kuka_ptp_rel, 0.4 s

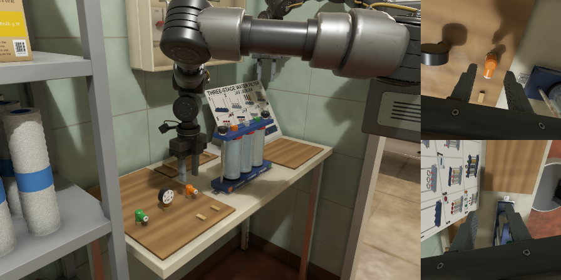R joints 124 15 -125 87 -66 34 52, 579 -178 313, 0 0 -100, -96 -29 0, 41. L joints 98 32 -125 92 -59 6 -32, 549 298 79, 0 0 -100, -1 -100 0, 42. Torso joints 756. Base. Camera -16 883 481, 60 -73 -34, -77 -64 1

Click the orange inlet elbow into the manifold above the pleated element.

R: PTP_REL {A1 0.22, A2 -0.05, A3 0.02, A4 -0.06, A5 -0.13, A6 0.22, A7 -0.07}
L: PTP_REL {A1 -3.42, A2 -1.44, A3 -1.97, A4 -2.83, A5 3.69, A6 -1.30, A7 -0.77}
SET_torso({t1 -2.0})
